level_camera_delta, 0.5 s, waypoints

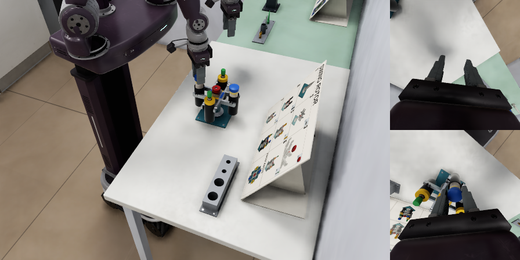R -8 762 979, 0 100 0, -32 0 95, 33. L 115 737 1246, 0 100 0, -24 0 97, 47. Base. Camera 920, -2 73 69, 100 3 0

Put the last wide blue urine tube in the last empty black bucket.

R500508500500500501493 L499500499500500499500 B501500500
